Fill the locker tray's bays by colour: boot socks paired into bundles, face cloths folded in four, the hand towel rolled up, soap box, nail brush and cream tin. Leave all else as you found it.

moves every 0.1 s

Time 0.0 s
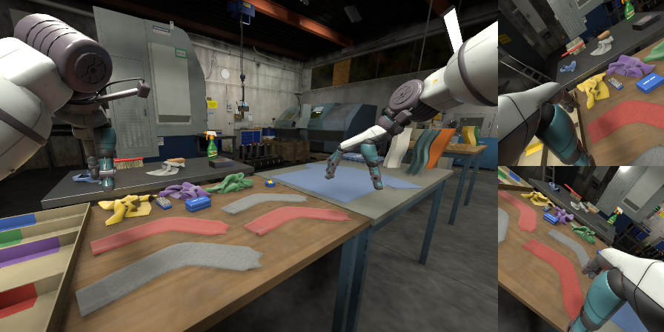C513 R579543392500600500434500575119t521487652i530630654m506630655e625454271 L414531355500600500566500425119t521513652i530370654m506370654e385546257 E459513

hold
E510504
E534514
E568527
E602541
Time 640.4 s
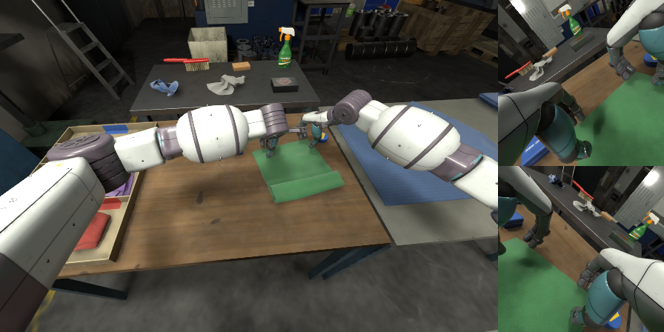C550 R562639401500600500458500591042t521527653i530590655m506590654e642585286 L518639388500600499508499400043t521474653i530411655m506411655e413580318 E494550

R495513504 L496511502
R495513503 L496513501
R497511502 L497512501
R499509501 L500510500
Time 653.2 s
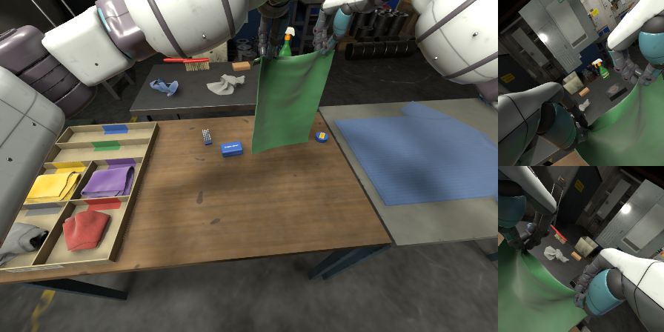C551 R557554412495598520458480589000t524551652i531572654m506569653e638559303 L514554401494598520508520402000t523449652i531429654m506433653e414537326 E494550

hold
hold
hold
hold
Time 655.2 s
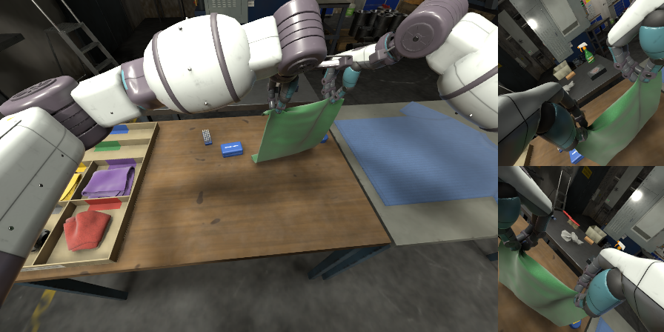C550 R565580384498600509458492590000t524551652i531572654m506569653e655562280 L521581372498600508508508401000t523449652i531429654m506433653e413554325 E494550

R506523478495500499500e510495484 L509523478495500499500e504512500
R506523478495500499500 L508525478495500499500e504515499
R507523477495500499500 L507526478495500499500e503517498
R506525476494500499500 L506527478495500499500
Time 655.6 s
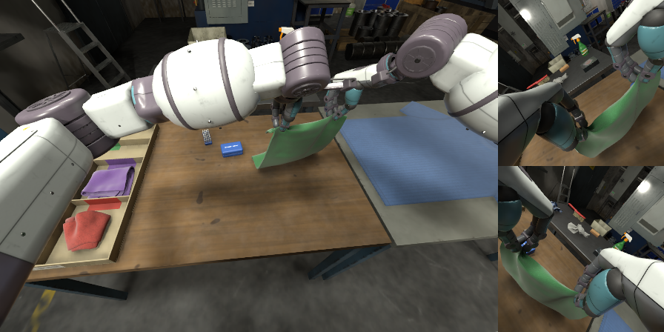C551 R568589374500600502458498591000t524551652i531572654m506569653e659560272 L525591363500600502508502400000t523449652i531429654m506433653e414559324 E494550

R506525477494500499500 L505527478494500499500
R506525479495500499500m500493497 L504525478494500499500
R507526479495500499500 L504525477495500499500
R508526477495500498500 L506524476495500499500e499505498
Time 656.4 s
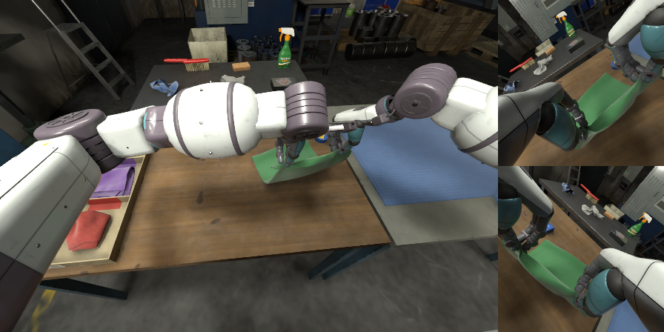C550 R573609356503599487458513590000t524550652i530571654m506568653e664557260 L529610344503599486508486401000t523446651i531431654m506434652e414568322 E494550

R505521482491500497500 L506520482491500497500
R505522481491500497500t501523490 L506521482491500497500t502483493
R505522481491500498500m501493497 L505521481492500497500
R499494504502500501500 L499494504502500501500t499507503i499500501m500497503
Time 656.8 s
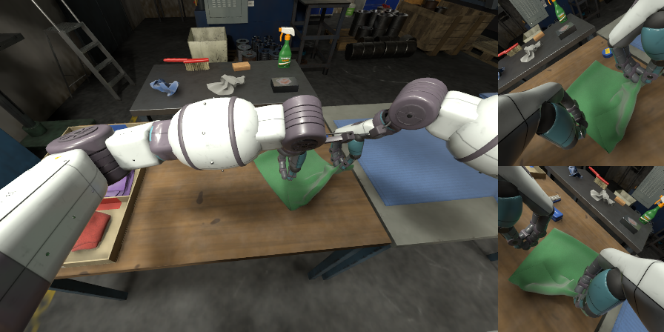C551 R575618348506597476459525588000t523550652i529571654m506568653e665557259 L531618336507597475507475403000t522444650i531432654m506436651e415576320 E494550

Lt499505503i499502501m500499503
hold
Lt500502501m500499501
L500501500t502489496i499509496m500504498
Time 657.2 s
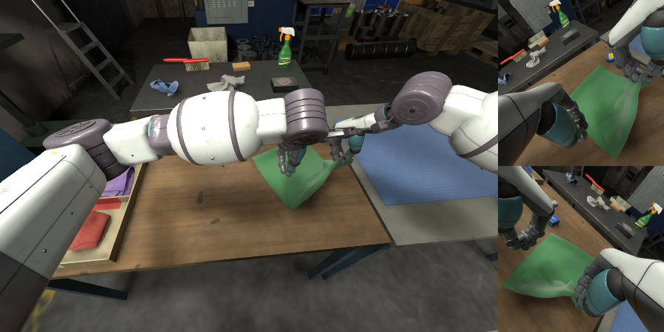C551 R574613352505598481458519589000t523550652i529571654m506568653e665557259 L530614340505598480508480402000t521449653i530433655m506434654e415574321 E494550

Lt503479492i499515494m501507497
Lt504474489i499518493m501509496
Li500517493
hold
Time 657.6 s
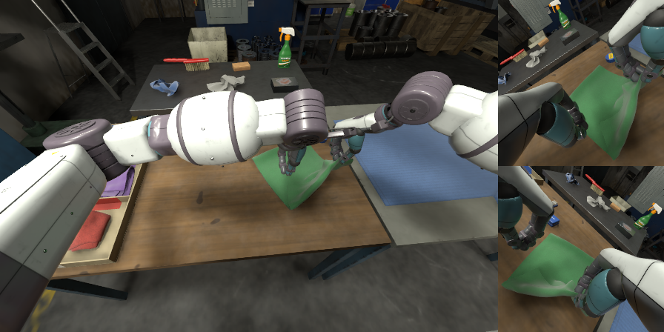C550 R574613352505598481458519589000t523550652i529571654m506568653e665557259 L530614340505598480508480402000t521445652i531435654m506438653e415574321 E494550

Li499518492
Li497517492
R500502499 L499500501t503478490i498516493m500506497
R501505495501500500500 L498501505501500500500t503488495i499509496m500501499
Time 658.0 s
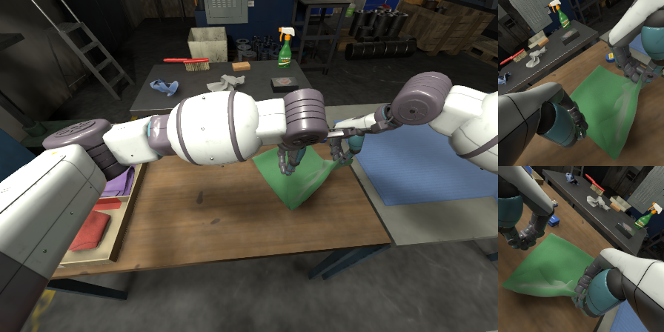C551 R574614352505598481458519589000t523550652i529571654m506568653e665557259 L530614341505598481508480402000t521445652i531435654m506438653e415574321 E494550

R503509491 L496502509503500500500t501500500i500502499m500497501
R505514486502500500500 L494504514504500501500t501510501i499494500m500491501e494495500
R506517483502500501500 L493506517505500501500t501507501i500498500m500495501e493494500
R507519481502500501500 L492507520506500501500t501508501i500495500m500494501
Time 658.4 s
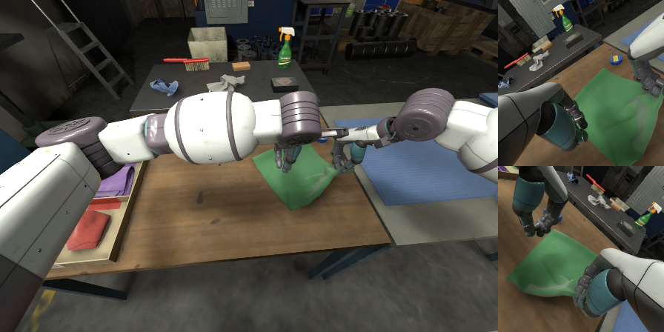C551 R576619346504599484458517589000t523550652i529571654m506568653e667554254 L528616347504599486508486401001t521453653i530431654m506431654e413572321 E494550

R508519481502500501500 L492508520506500501500i500498500m500498500
R509520481503500501500 L491508520506500501500t500506500i500495500m500495500
R509521481 L492509521505500501500t500502500i500498500m500498500
R510520481502500501500 L492511521504500501500t500504500i500495500m500495500
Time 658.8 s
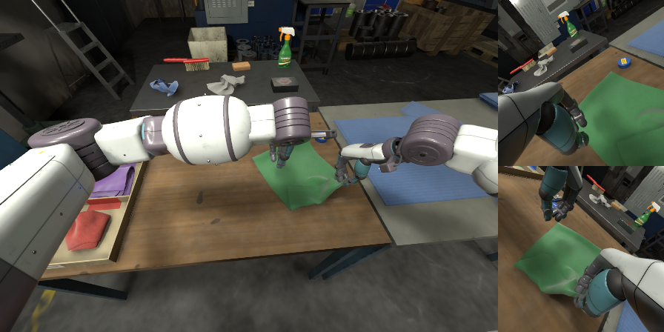C550 R579627339504599487458513590000t523550652i529571655m506568653e670547246 L524619356502600493508493401011t521458653i530427654m506427654e410572320 E494550

R510519481503500501500 L492513521503500501500t500502500i500498500m500497500e495500498
R510518481 L492513521503499501500t500505500i500495500m500495500e495499498
R509518481502500501500 L492512522503500500500t500502500i500498500m500498500e495500498
R509517481503500501500 L493513522503500500500t500505500i500495500m500496500
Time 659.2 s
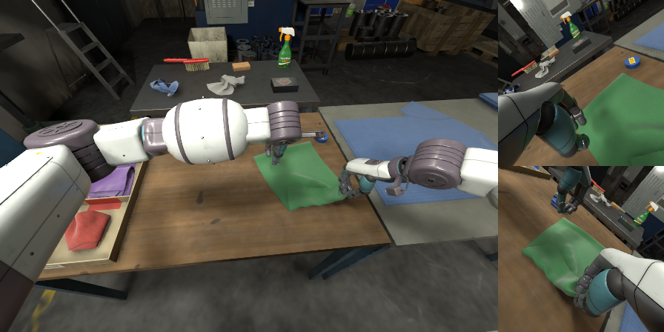C550 R583635331503600491458510590000t523550652i529571655m506568653e671539239 L521625365501600497508497400019t521462653i530422654m506422654e408572319 E494550

R509517482 L493513521503500501500t500502500i500498500m500498500
R508513486502500500500 L496510516t500505500i500495500m500495500
R505509491 L497507511502500500500t500507500i500493500m500493500
R503505495 L499504506t500510500i500490500m500490500
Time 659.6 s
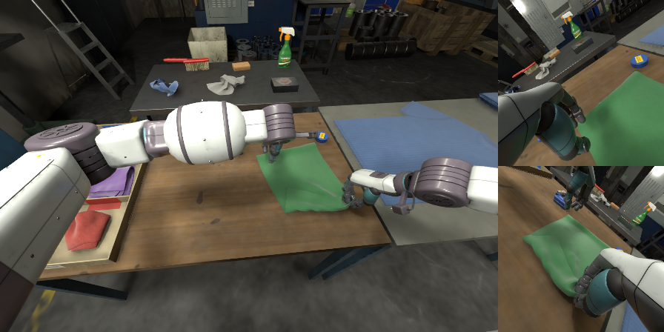C551 R586640326502600493458507590000t523550652i529571655m506568653e672534236 L519628371500600500508500400033t521468653i530415654m506415654e408574319 E494550

Lt500511500i500489500m500489500
hold
hold
hold
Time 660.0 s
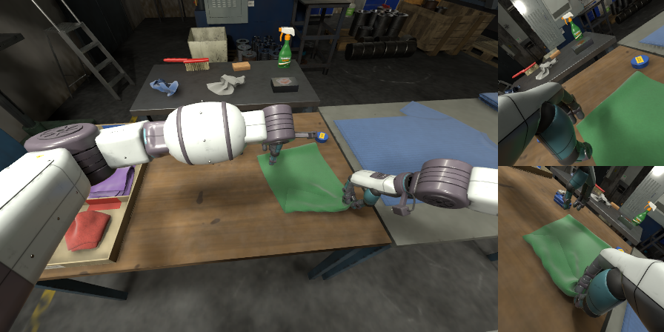C551 R586640326503600493458507590000t523550652i529571655m506568653e672534235 L519628371501600500508500400051t521477653i530406654m506406654e408574318 E494550

hold
Rt501519493i500484494m500495498
Rt499507498i500492498m500499500
Rt498493501i500502500m500506501
Rt498490501i500505500m500508501
Rt498490501i500506500m500507501
Ri500504500m500504500
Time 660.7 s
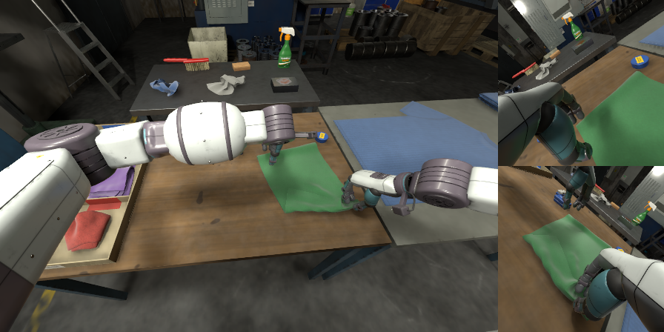C551 R586640326503600493458507590014t521541653i530575655m506576655e672534235 L519628371501600500508500400051t521477653i530406654m506406654e408574318 E494550

Rt500499500i500501500m500501500
hold
Rt500497500i500503500m500503500
Rt500495500i500504500m500504500
Rt500496500i500504500
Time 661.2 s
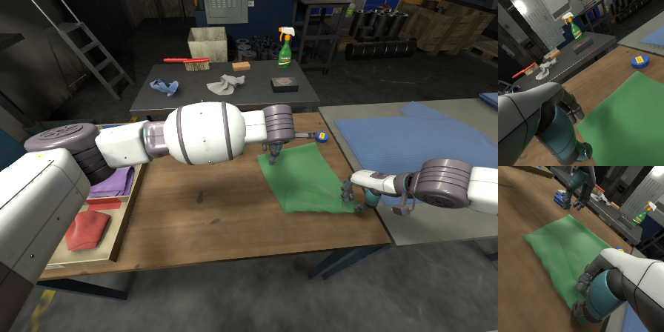C551 R586640326503600493458507590021t521537653i530579655m506579655e672534235 L519628371501600500508500400051t521477653i530406654m506406654e408574318 E494550

hold
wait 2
Rt500497500i500503500m500503500
hold
hold
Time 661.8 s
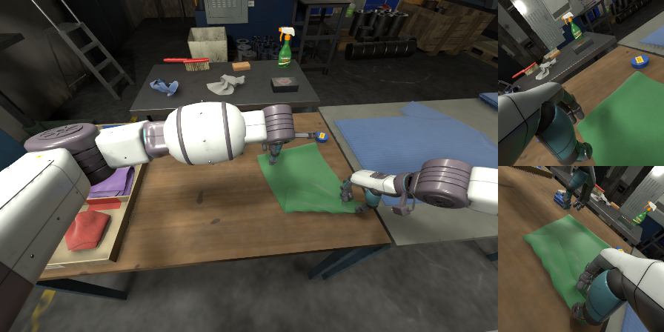C551 R586640326503600493458507590029t521534653i530583655m506583655e672534235 L519628371501600500508500400051t521477653i530406654m506406654e408574318 E494550

hold
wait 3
R499489500501500501500t500498500i500501500m500501500 L499502501
R499478502502500501500t500499500 L499504502
R498469505503500501500t500496500i500504500m500504500 L498505502
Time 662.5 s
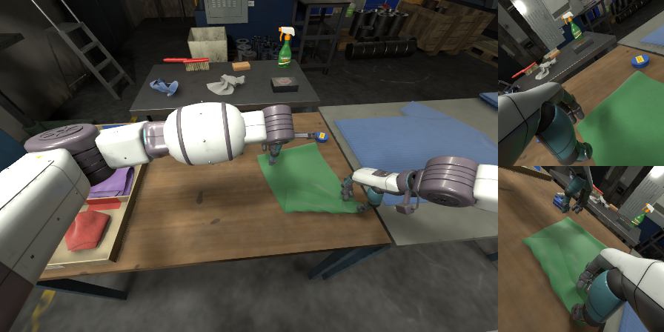C551 R585636326502600495458506591032t521532653i530584655m506584655e672531234 L519629371501600500508500400051t521477653i530406654m506406654e408574318 E494550

R496469509502500502500t500499500i500501500m500501500 L498505503501500501500
R493477516502500502500t501496500i500504500m500504500 L497506504
R490490522t501499500i500501500m500501500 L498506505
R487498530501500500500t500496500i500504500m500504500 L498506506
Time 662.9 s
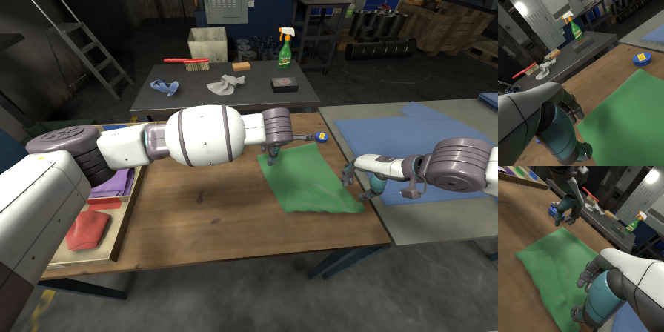C550 R583627332500600497458502591039t521529653i530588655m506588655e672532235 L518631373500600501508501400051t521478653i530406654m506406654e408575318 E494550

R485499537t500499500i500501500m500501500 L498504506e499498500
R483499544501500500500t500496500i500504500m500504500 L498503505e499497500
R483499548502500500500t500499500i500501500m500501500 L498502505
R482500549t500496500i500504500m500504500e486545538 L499503504
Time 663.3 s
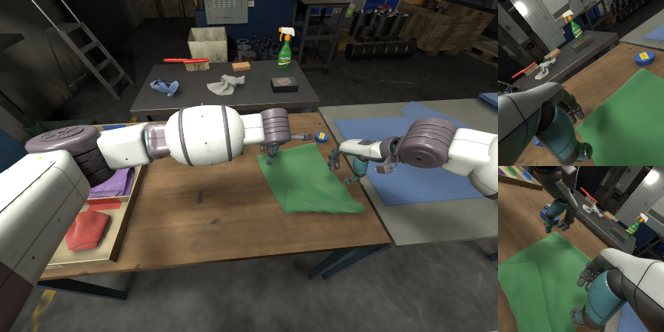C550 R576627349500600498458502591045t521526653i530591655m506591655e669550247 L517633375500600501508501400051t521478653i530406654m506406654e407575318 E494550

R482499549502501500500t500499500i499500500m500500499 L499504505
R482498546t500496500i500503500m500503500 L499504505
R483500541i500502500m500502500 L499505505
R484504540 L499504504
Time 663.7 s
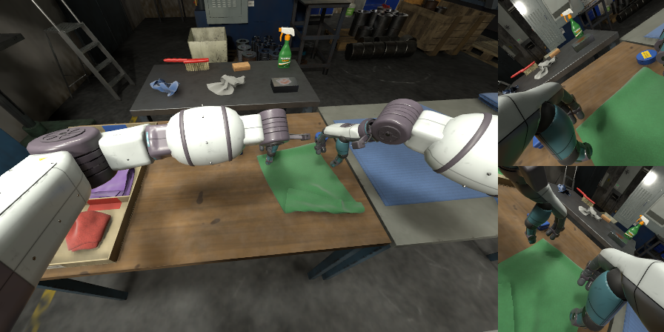C551 R569626367499600499458501591050t521523653i530594655m506594655e662566262 L517635377500600501508501400051t521478653i530406654m506406654e408576318 E494550

R485510540 L498503503
R485514540 L498503503
R485516539 L498504504
R485518538e477520528 L499504504
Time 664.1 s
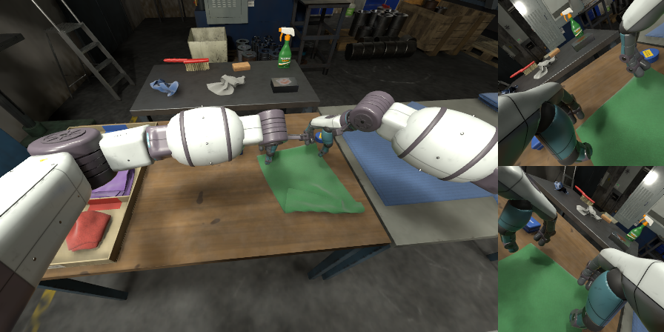C551 R563631384499600499458501591052t521522653i530594655m506594655e652577276 L516636378500600501508501400051t521478653i530406654m506406654e408576318 E494550

R486519536 L499504503
R490515530 L500503502
R493511521 L500502501
R497505511502500500500 L500501501
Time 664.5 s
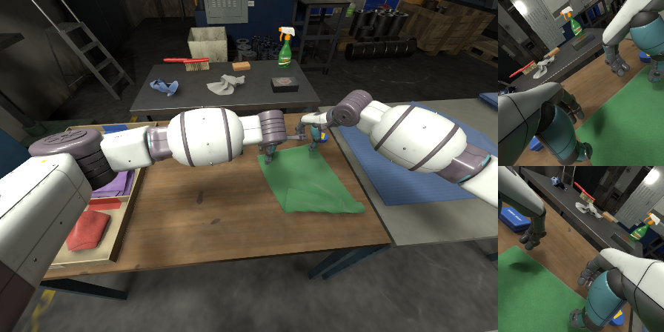C551 R559637396500600499458501591052t521522653i530594655m506594655e644583285 L516637379500600501508501400051t521478653i530406654m506406654e408577317 E494550

hold
hold
hold
R500501500
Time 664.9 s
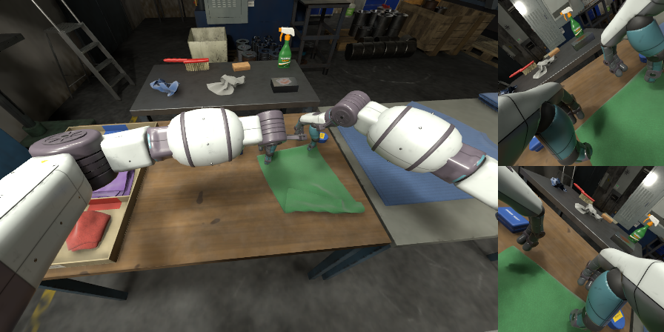C550 R558637397499600500458499591052t521522653i530594655m506594655e643584285 L516637379500600501508501400051t521478653i530406654m506406654e408577317 E494550

hold
hold
hold
R501500500
hold
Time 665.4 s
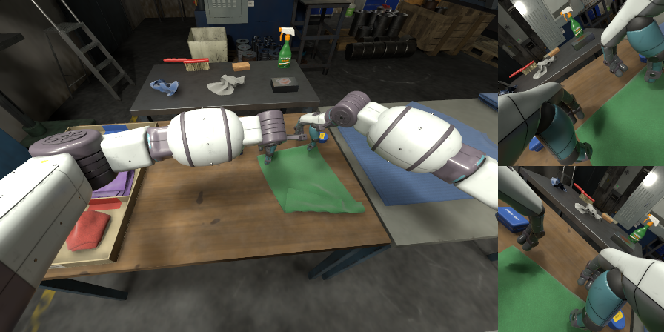C551 R558637397499600500458499591052t521522653i530594655m506594655e643584285 L516637379500600501508501400051t521478653i530406654m506406654e408577317 E494550

hold
hold
R502503498 L503502500
R505505496 L505504500
R509508493 L509507500499499500500
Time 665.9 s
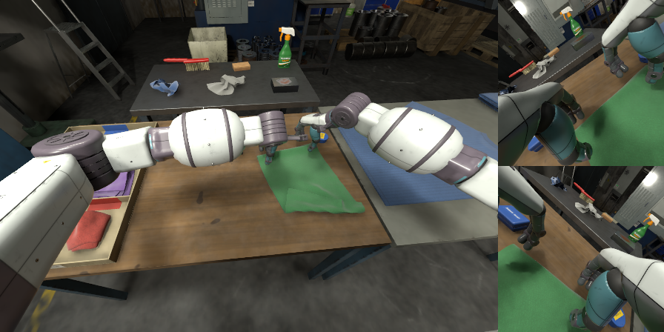C551 R560639396500600500458499591052t521522653i530594655m506594655e644584284 L517638379500600501508501400051t521478653i530406654m506406654e409577317 E494550

R511508492500499500500 L510508500e509502503
R511510493 L510509501
R509510494 L506509501
R505509497499500500500 L504509500500500499500
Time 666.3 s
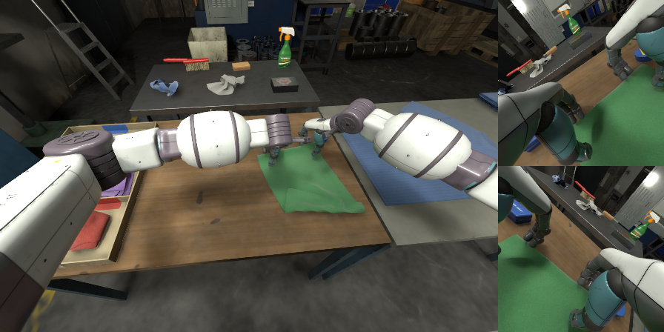C550 R563642393500600500458499591052t521522653i530594655m506594655e647583280 L521641379500600500509500400051t521478653i530406654m506406654e412578318 E494550

R502508499 L501508499
R500507500 L500507500
R500507499 L500507501
R501506499 L501506501
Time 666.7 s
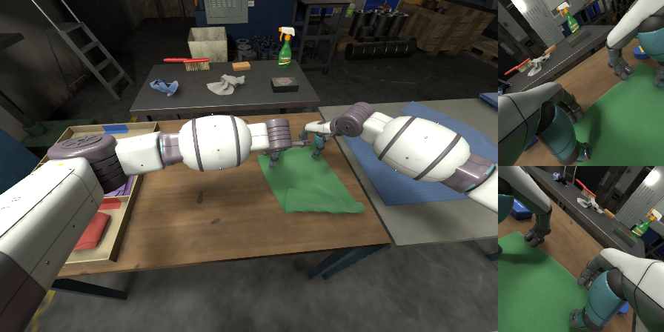C551 R564645393500600500458500591052t521522653i530594655m506594655e647584280 L521644379500600500509500400051t521478653i530406654m506406654e413581318 E494550

R501505499 L501505500
hold
hold
hold
R500502500 Li500501501
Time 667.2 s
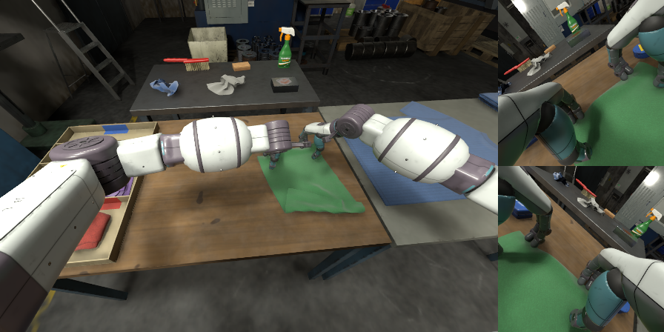C550 R564646393499600500458500591052t521522653i530595655m506594655e647584280 L521645380501600500509500400052t521478653i530405654m506406654e413581318 E494550

R500503500 L500502500
L500503500
hold
R500503500 L500503500i499500500
Ri499499499
R500504500
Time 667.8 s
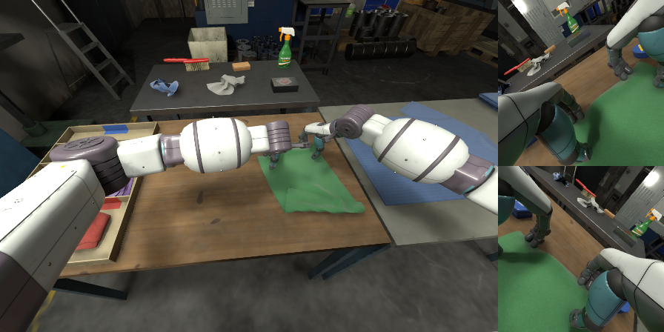C550 R564646393499600500458500591052t521522653i530594654m506594654e647584280 L521646380501600500509500400052t521478653i529406655m506406654e413582318 E494550

L499504501
Rt500503500i500497500m500497500 Li500502499
Rt501508499 Lt501494500i500505499m500502500
Rt501516498i500492499m500495499 Lt501488499i500509499m500503500
Rt502520496i500488498m500493498 Lt501484497i500512498m500505499
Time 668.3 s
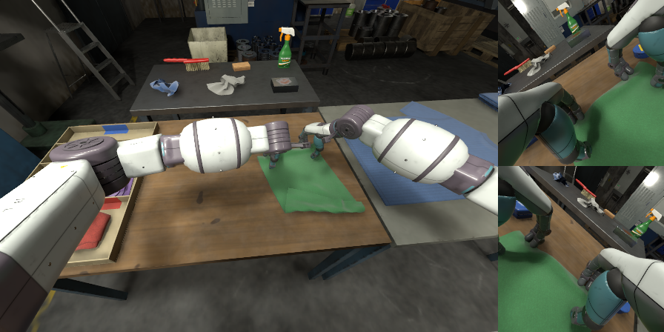C550 R564646393499600500458499591041t522529652i530591654m506592654e647584280 L521646380501600501509501400044t522473653i530409654m506408654e413582318 E494550

R501504499499500499500t502520495i500485497m500492498 Lt502479495i500516497m500508498
R501503500t501512497i500490498m500493499 L500504499t501486497i500512498m500507499
Rt500507499i500493499m500495500 L500503499t501490498i500509499m500506500
R501502500t498483505i500508503m500503503 Lt498515504i500492502m500499502
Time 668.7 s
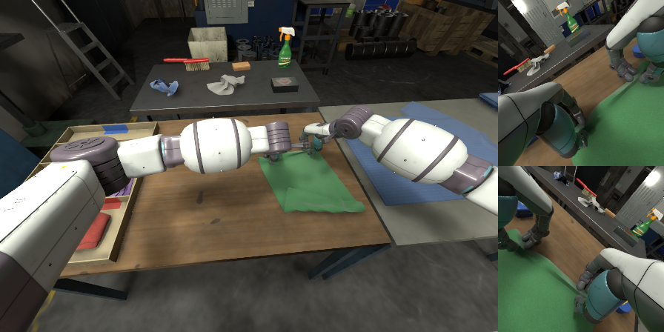C550 R564647393500600500457500590012t523548648i530578651m506582652e647585280 L521646380501600500509500400013t523453649i530423652m506417652e413582317 E494550

R501503500t498484505i500507503m500503503 L499503499t498515504i500493502m500498502
Ri500505502m500502502 Lm500499502
Rt499499501i500501501m500499501 L499504501t500501501i500500501m500502501
Rt500504500m500500501 Lt500497500i500499500m499500500
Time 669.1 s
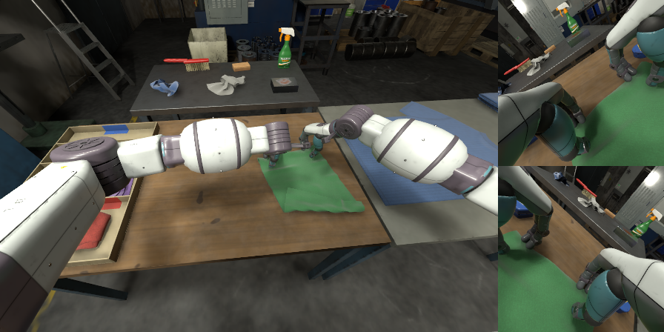C550 R564646393500600500457500591028t522534653i530582654m506583654e647585280 L521646380501600501509500400030t521467653i530418654m506416654e413582318 E494550

Rt500511498i500496500m500498500 L499505501t501488498i500504499m500503499
Rt501518495i500492498m500495499 Lt501482496i500508498m500505499
R501504500t502521493i500488496m500493498 L499504500t502477493i499513497m500507498
Rt501515495 Lt502481493i499513496m500507498
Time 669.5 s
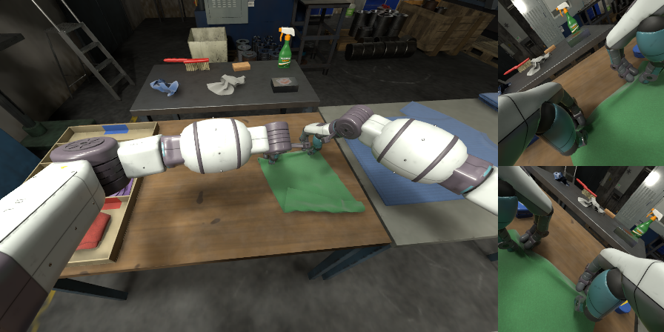C550 R564646393500600500457500590005t523551649i530575652m506578653e647585280 L521646380501600501509500400006t523449649i530425652m506421653e413582317 E494550

Rt501512496i499490497m500495499 Lt501487495i500511497m500506499
R502503500t501512496m500496499 Lt501488496i500511497
Ri499489497m500496499 L499504499i500512497m500505499
Rt502513495i500488496m500496499 Lt501486495i499513496m500506498
